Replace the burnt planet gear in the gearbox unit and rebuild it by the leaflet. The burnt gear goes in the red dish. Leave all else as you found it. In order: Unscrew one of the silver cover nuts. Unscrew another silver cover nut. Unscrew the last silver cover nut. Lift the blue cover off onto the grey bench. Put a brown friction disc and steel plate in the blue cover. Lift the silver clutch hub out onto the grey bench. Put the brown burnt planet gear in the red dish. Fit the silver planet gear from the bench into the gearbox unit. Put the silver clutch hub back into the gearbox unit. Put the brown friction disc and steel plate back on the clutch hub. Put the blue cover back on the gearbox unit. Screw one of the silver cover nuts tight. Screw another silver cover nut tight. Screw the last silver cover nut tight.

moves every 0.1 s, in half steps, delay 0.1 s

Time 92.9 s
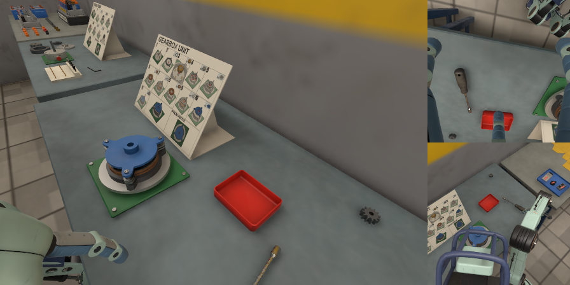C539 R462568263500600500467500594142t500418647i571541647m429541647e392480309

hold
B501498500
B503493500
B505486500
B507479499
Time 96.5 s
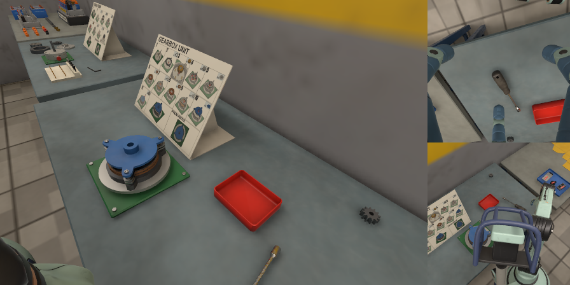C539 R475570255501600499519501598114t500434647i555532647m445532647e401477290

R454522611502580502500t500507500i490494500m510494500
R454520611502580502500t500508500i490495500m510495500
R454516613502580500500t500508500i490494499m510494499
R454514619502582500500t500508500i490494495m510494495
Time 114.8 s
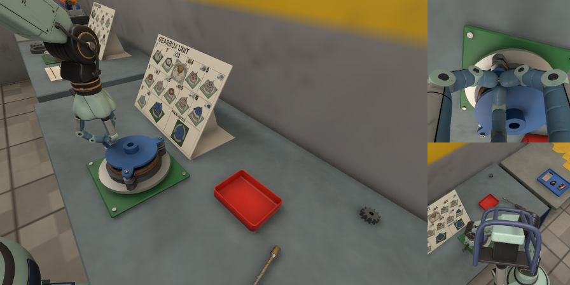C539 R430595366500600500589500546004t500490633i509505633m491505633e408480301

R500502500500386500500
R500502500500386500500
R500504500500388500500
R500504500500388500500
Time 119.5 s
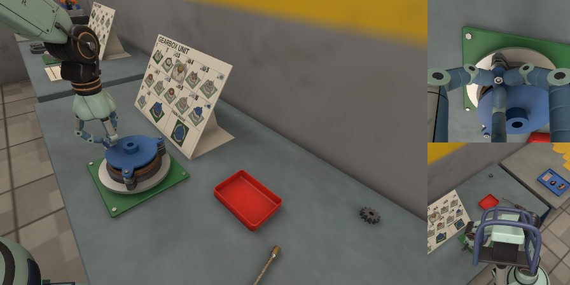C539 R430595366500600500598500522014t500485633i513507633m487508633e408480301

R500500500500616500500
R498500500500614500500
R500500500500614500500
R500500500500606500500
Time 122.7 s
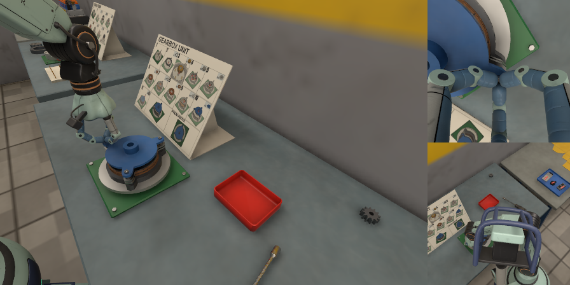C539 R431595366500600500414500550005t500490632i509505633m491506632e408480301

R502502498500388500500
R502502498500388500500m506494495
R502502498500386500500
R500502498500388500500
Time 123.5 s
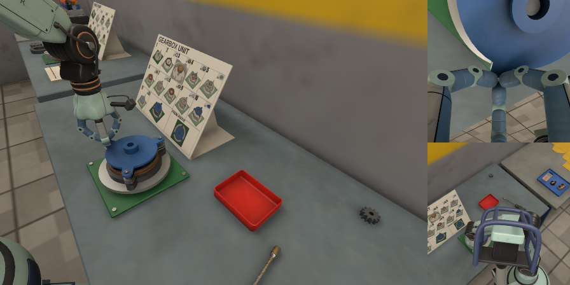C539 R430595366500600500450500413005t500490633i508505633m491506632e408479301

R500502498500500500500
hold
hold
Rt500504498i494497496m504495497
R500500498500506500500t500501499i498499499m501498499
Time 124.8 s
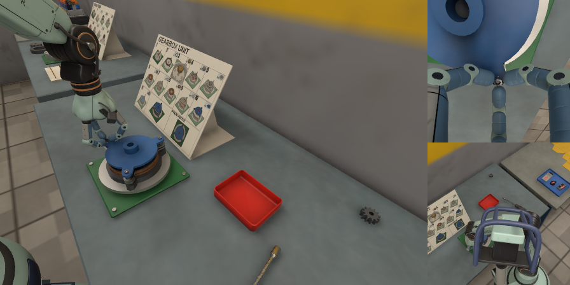C539 R431595366499600500402499480014t500485633i513508633m488507632e408480301

R500500500500612500500
R500500500500614500500
R500500502500616500500
R500500502500616500500
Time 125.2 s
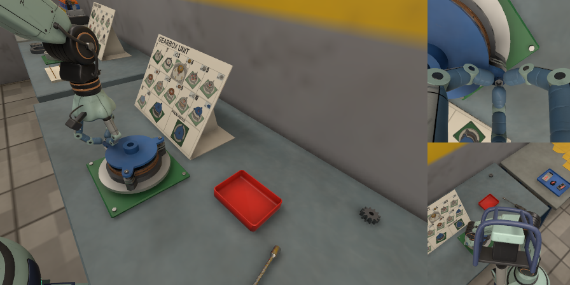C539 R431595365500600500415499552014t500485633i513507633m488508632e408479301

R500500500500614500500
R500500500500614500500
R500500502500616500500
R498500502500616500500
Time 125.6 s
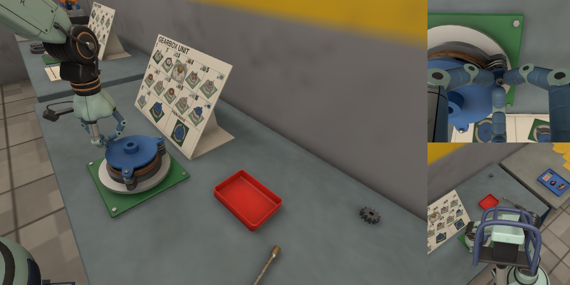C539 R431595365500600500495500600014t500485633i513507633m488508632e408480301

R498500500500616500500
R500500500500612500500
R500500500500612500500
R500500500500616500500
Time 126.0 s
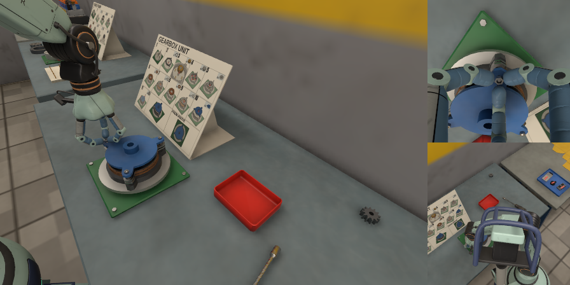C539 R430595366501600500572500569014t500485633i513507633m488508632e408480301

R498500500500614500500
R498498498500614500500
R500500498500614500500
R500502500500616500500
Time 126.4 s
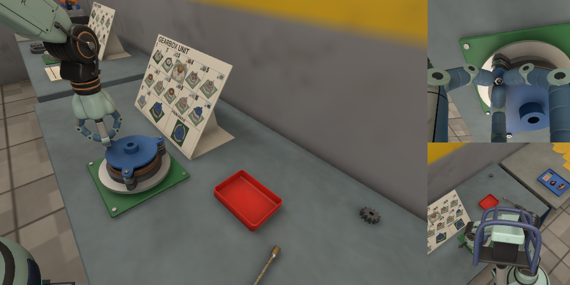C539 R430595366500600499600500490014t500485633i513507633m488508632e408480301

R500502500500616500500
R500500500500604498500
R500498500500568498500
hold
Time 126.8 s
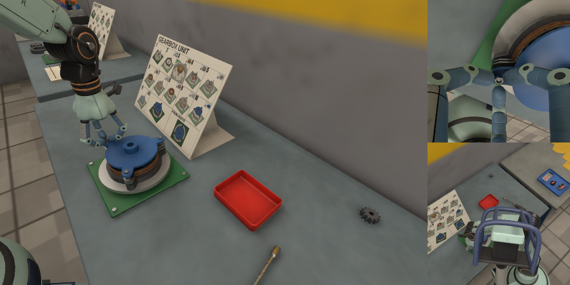C539 R430595366500600499559499419014t500485633i513507633m488508632e408480301

hold
R500500500500500500500
hold
Rt500505500i495498500m504497500
hold
Rt500505500i495498500
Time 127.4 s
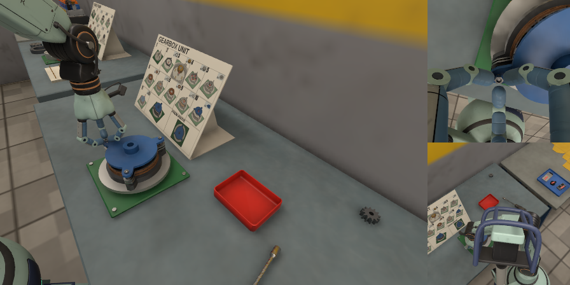C539 R430595366500600499550499413013t500486633i513507633m488507632e408480301

Rt500505500i495497500m504498500
Rt500499500i500499500m504498500
R500502500t500500499i499499499m501500500
Rt500502497i496497496m503498497
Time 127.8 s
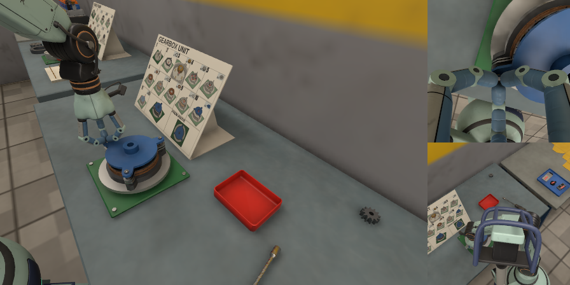C539 R430595366500600499550499413005t500490633i509506634m492505633e408479301

Rt500504498i494496496m504498496
R500502500500492500500i495497496
R502502500500452500500t500504498i494496496
R502502500500408500500m505497496
R502502500500386500500
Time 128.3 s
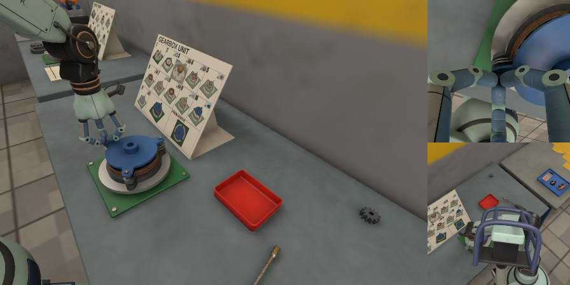C539 R430595366500600499562499421005t500490633i509506633m492505633e408480301

R502502500500384500500
R502502500500382500500
R502502500500382502500
R502502500500384502500
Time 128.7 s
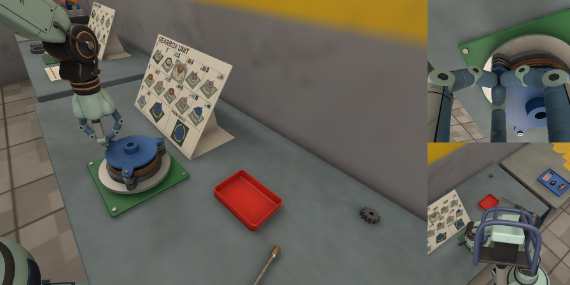C539 R430595366501600500600499496005t500490633i509505633m492505633e408479301

R500502500500384500500
R500502500500382498500
R502502500500384500500
R500502500500384500500
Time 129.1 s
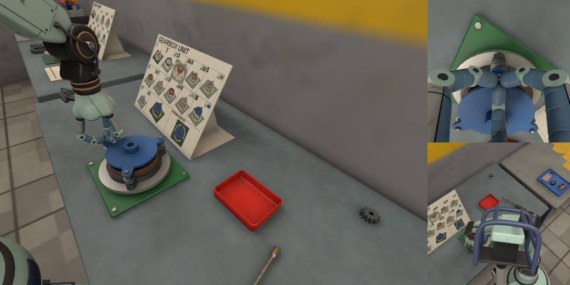C539 R431595366501600500567499574005t500490633i509506633m492505633e408479301

R500502500500382500500
R500502498500384500500
R500504498498384500500
R500504498498384500500
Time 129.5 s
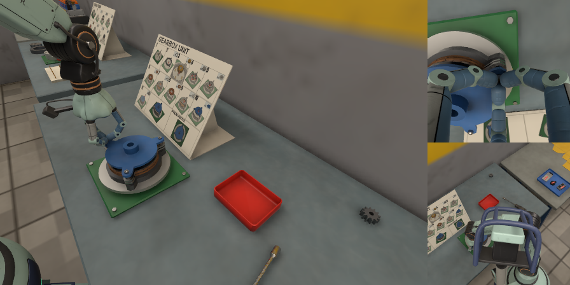C539 R431595366500600501487499599005t500490633i509506633m491505633e408479301

R500502498500380500500
R500502498500380500500
R502502500500382500500
R502502500500384500500
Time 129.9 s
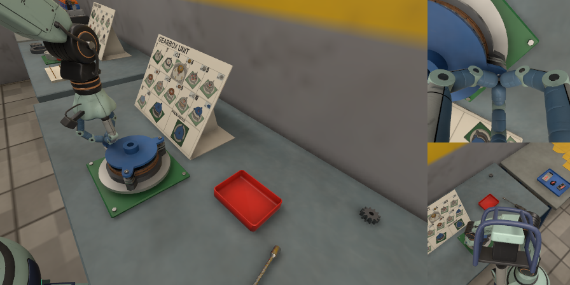C539 R431595366499600500415499553005t500490633i509506633m491505633e408480301

R502502500500384500500
R502502500500384500500
R502502500500382500500
R500502500500382500500
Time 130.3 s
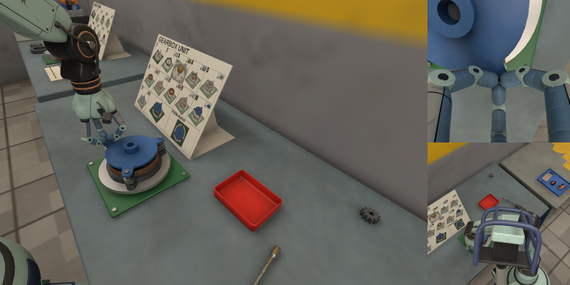C539 R431595366499600500404499471005t500490632i509506633m491505633e408480301

R502502500500394500500
R502494498502458500500
R503488495502528500500
R507486493500574500500i496497497m505498497
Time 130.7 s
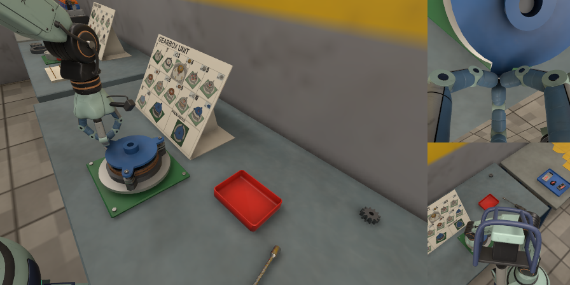C539 R430595366499600499443499418005t500490633i509506633m491505633e408479300

R509488492500596500500t500504497i495497497
R513494491500602500500
R512498489498602500500m506497496
R512500488498602500500
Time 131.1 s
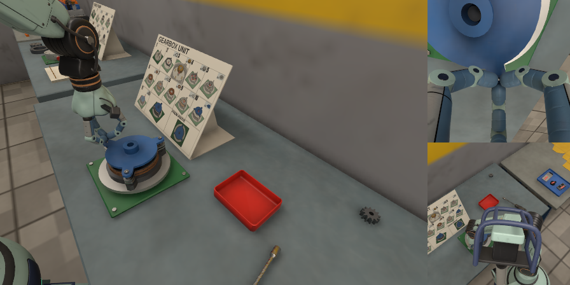C539 R432592364499600500404500471004t500490633i509506633m491505633e407479298

R512500488500604500500
R512500489500602498500
R512502489500604498500
R511506492500602500500
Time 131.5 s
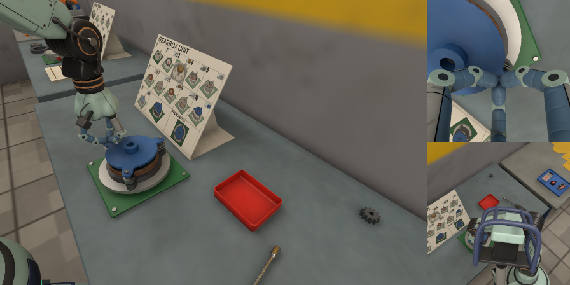C539 R435592362500600500411500546004t500490633i509506633m491505633e407479297

R509510492500596500500
R507516495500562500500
R502518500500524500500
R500512500500506500500m505498497
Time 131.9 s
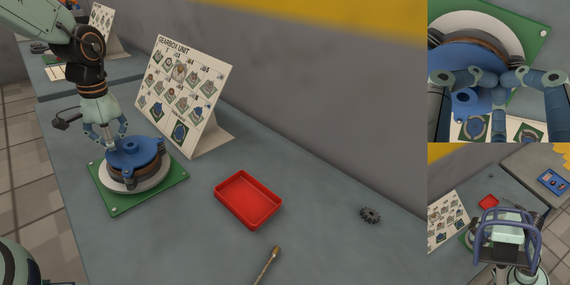C539 R437594360500600500457500590004t500490633i509506633m491505633e407479298

R500506500t500503498i496498498m504498498
R500502500500500500500
hold
Ri497498498m503498498
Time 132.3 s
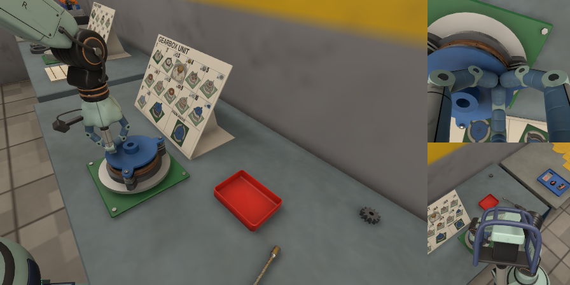C539 R437596360500600500460500592005t500490633i509506633m491505633e408479298

Rt500501499i499499499m501499499
Rt500499500i501501500m499501500
Rt500497500i503502500m497502500
Rt500494500i505503500m495503500
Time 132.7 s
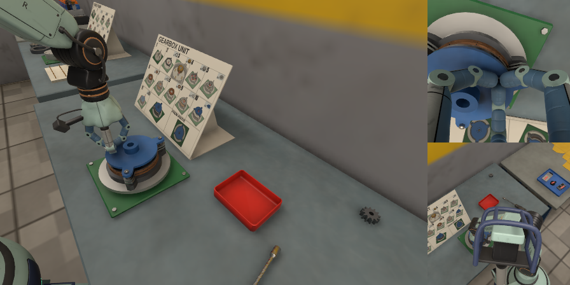C539 R437596360500600500460500592005t500490632i509506633m491505633e408479298

Rt500493500i507504500m493504500
Ri505502500m495503500
hold
R500496500500504500500
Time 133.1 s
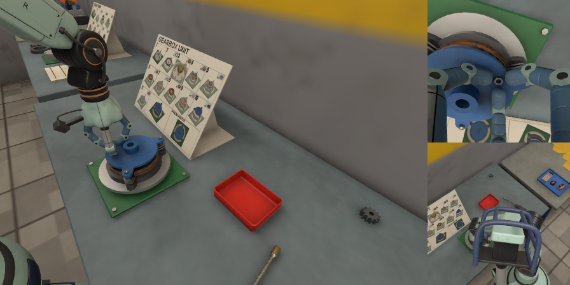C539 R437596360500600500460500592019t500483633i515509633m485509633e408479299

R500484500500524500500
R500470500500546500500
R501464496500574500500
R505468493500596500500
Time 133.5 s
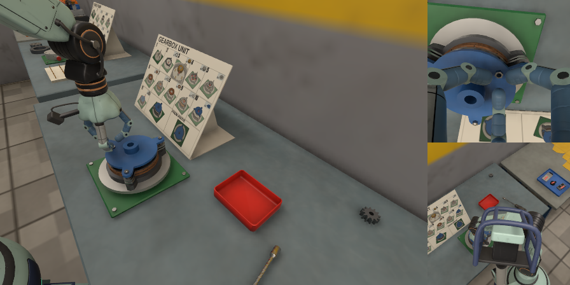C539 R437592360500600500484500599020t500482632i516509633m484509633e407479297

R510474486500606500500
R514480479500606500500
R517486474500608500500
R519490474500608500500
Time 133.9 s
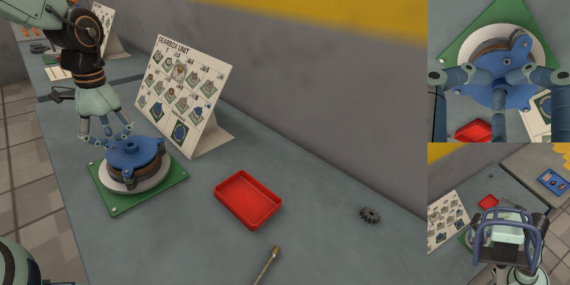C539 R439586356500600500559500581020t500482632i516509633m484509633e404478292

R521494473500610500500
R521498473500608500500
R521500473498608500500
R521502472498608500500
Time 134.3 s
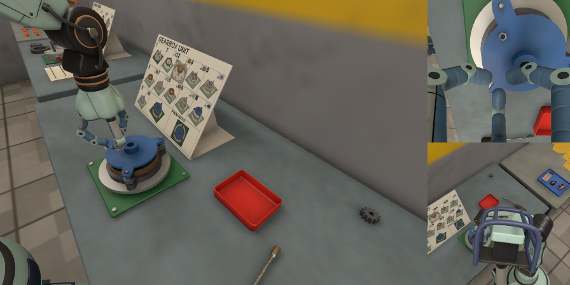C539 R444585350500600500599500513020t500482632i516509633m484509633e403477289

R519504472500610500500
R517506472500608498500
R519510472500608498500
R519512472500606500500
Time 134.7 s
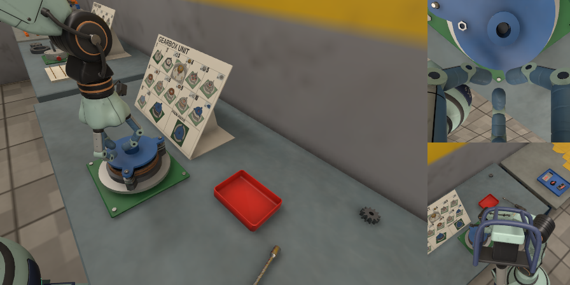C539 R447586344500600500577500436020t500482632i516509633m484509633e402477288

R517516474500606500500
R515520475498608498500
R513524481498606498500
R508528488500598500500
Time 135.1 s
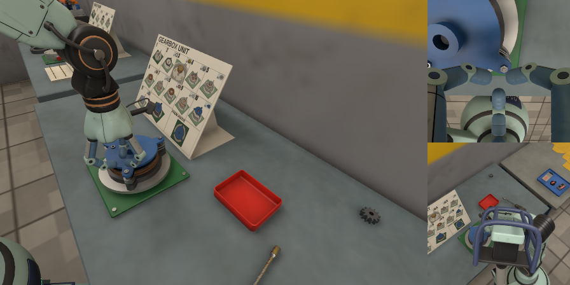C539 R451590339500600499507499400020t500482632i516509633m484509633e402477288

R505528495500570500500
R504520501500532500500
R502512502500512498500
hold
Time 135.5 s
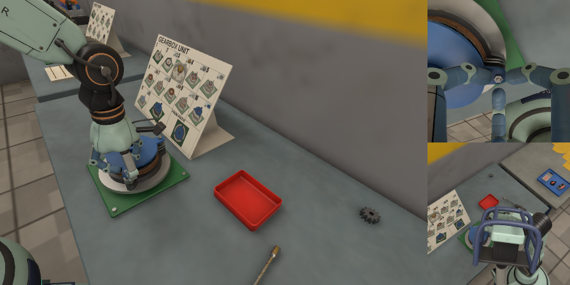C539 R453595338499600500464500407020t500482632i516509633m484509633e405477291

R498500500500500500500
hold
Rt500506500i495497500m505497500
R500502500500498500500
hold
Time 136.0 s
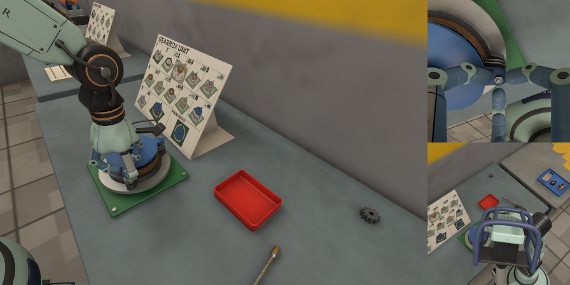C539 R452596338500600500464499407020t500482633i516509633m484509633e405478291

R502502500500496500500t500504500i495497500m505497500
R502502500500494500500t500504500i495497500m505497500
R500500500500486500500t500504500i495497500
R500500498500472500500t500500499i499499499m501499499
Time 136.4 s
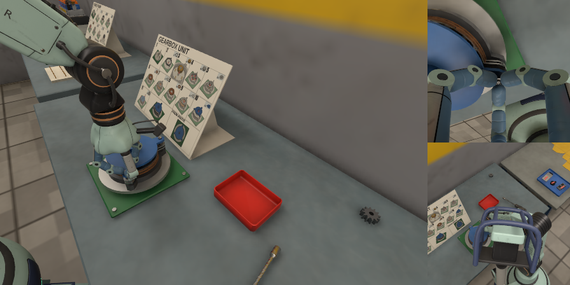C539 R453596338499600500467499406006t500489633i509505633m490506633e405478291

R500502498500438500500t500503497i495497495m505497495
R500502498500404500500
R500502500500390500500t500505497i494497496m506497496
R500500500500386500500
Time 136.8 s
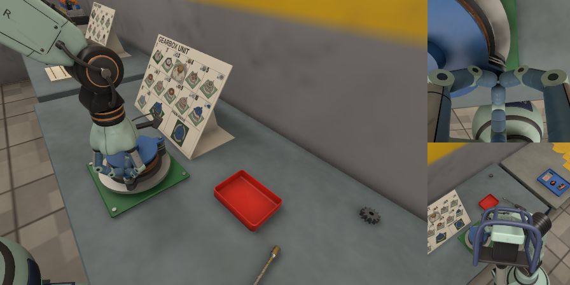C539 R452596338500600499510499401005t500489632i509504633m491505633e405478291

R500500500500388500500t500506497i493497496m507496496
R500502500500386500500i492496495
R500502500500386500500t500507496i491496494m508495495
R500502500500388500500i490495494m508495494
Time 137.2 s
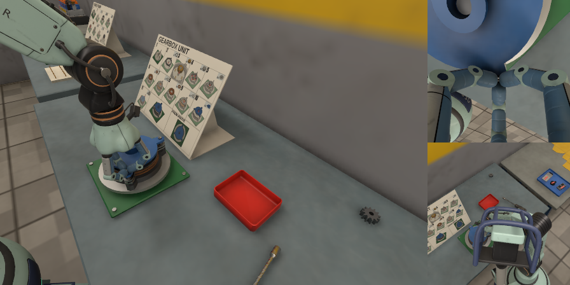C539 R452596338500600499582499442005t500490633i509505633m491505633e405478291

R500502500500386502500t500508495i490495492m509494493
R500504500500386502500i489494492m510493493
R500504500500388500500t500508494i488494491m510493492
R500502500500386500500t500509493i488493490m511493491
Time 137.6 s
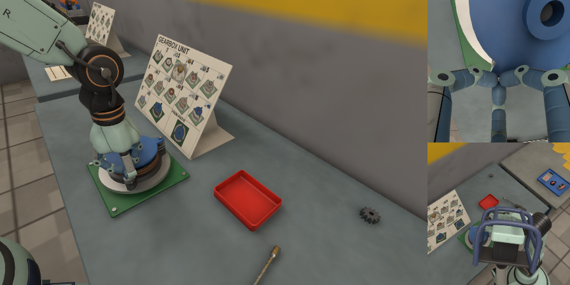C539 R453596337500600500597500523004t500490633i509505633m491505633e405478291

R500504500500386500500
R502504500500386500500t500510493i486492489m512492490
R500502500500386500500m513491490
R500502500500388500500t500511492i485492488m513491489
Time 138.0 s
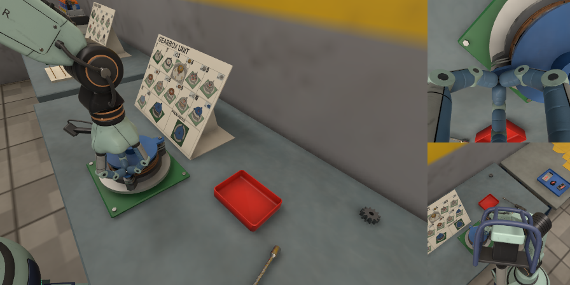C539 R453596337500600500547499588004t500490633i509505633m491505633e405478291

R500502500500388500500i484491487m514491488
R500504500500386500500t500512491m515490487
R500504500500386500500i483491486
R500504500500388500500t500513490i483490485m516489486
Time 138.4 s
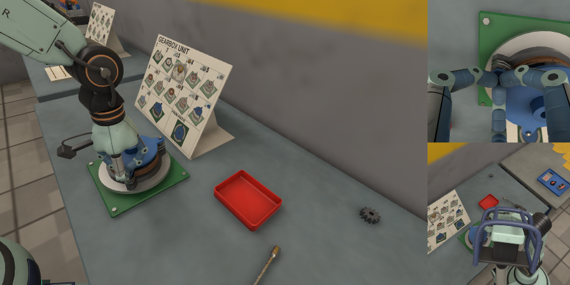C539 R453596338500600501464499593004t500490633i509505633m491505633e405478291

R500502500500390500500
R500502500500388500500t500514489i481490483m517489484
R500502500500386500500
R500502500500386500500t500515488i480489482m518488483
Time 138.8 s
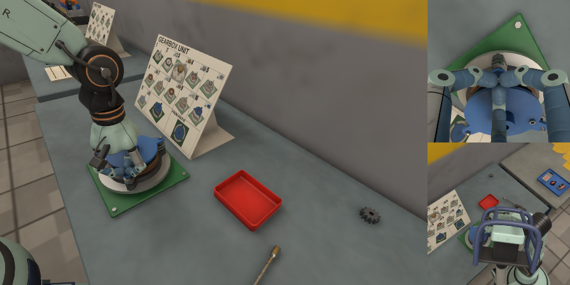C539 R453596338499600500407499535004t500490633i509505633m491505633e405478291

R500502500500388500500
R500502500500394500500
R500502500500432500500
hold
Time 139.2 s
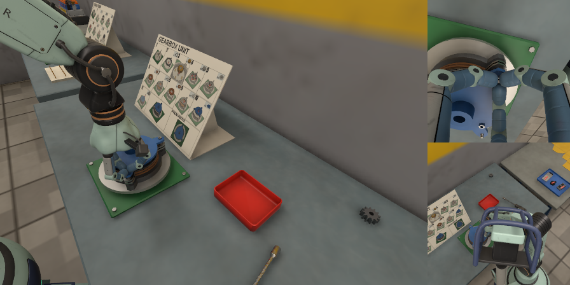C539 R453596338499600500411499454004t500490633i509505633m491505633e405478291

R500502500500496500500
hold
hold
R500502500500504500500t500512491i484491487m514490488
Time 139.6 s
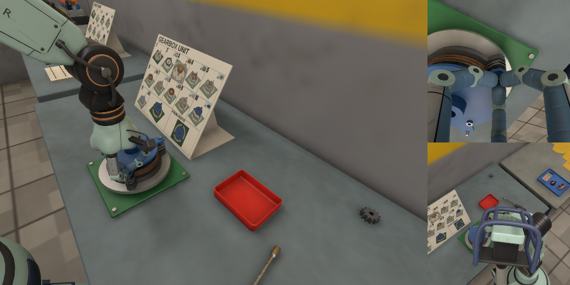C539 R453596338499600500417499445004t500490633i509505633m491505633e405478291

R500502500500506500500t500504497i494497496m505496496
R500502500500510500500t500499500i501500500m499500500
R500502500500520500500t500497500i503502500m497502500
R500504500500558500500t500495500i504503500m496503500
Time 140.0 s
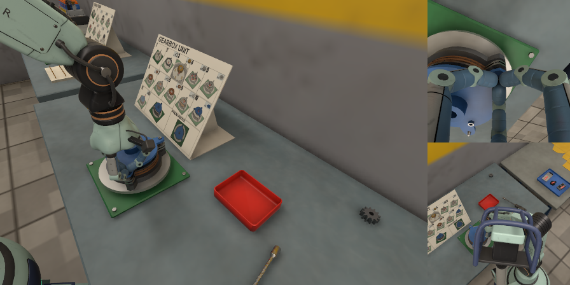C539 R453596338499600500415499447004t500490633i509505633m491505633e405478291

R500504502500596500500
R502500502500610500500i503502500m497501500
R502498500500616500500i501501500
R500500500500616500500m499500500
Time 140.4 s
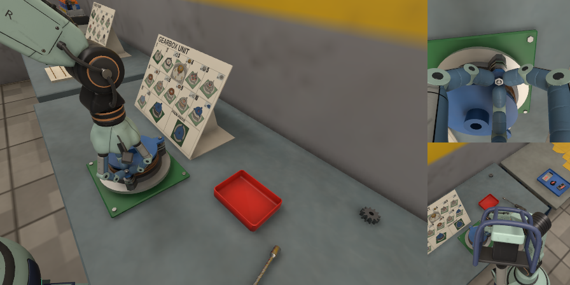C539 R453596338499600500400499505014t500485633i513507633m488508633e405478291

R500500500500612500500
R500500500500614500500
R500500500500614500500
R500500500500614500500
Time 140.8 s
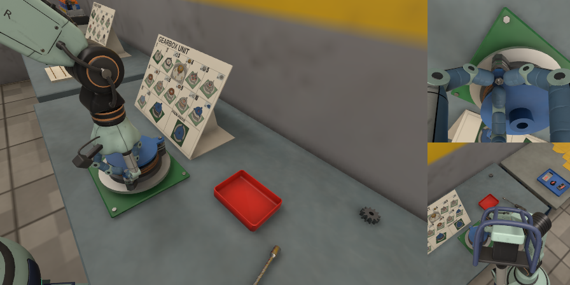C539 R453596338500600501431499572015t500485633i513508633m487508633e405478291

R500500500498614500500
R500500500500614500500
R500500500500614500500
R500500498500612500500
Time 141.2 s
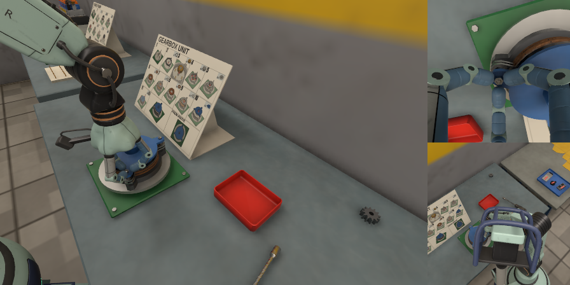C539 R453596338500600500521500598015t500485633i513508633m487508633e405478291

R500500500500612500500
R500500500500616500500
R500500500500614500500
R500500500500612500500
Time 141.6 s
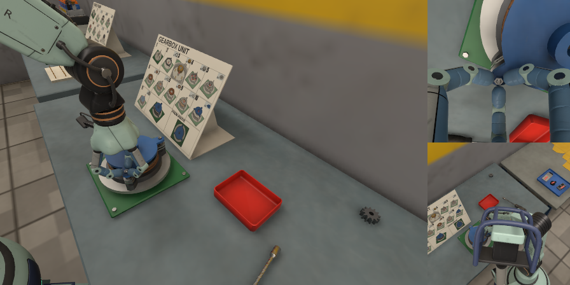C539 R453596337500600500588500548015t500485633i513508633m487508633e405478291

R500500500500614500500
R500500500500616500500
R500500500500612500500
R498500500500614500500
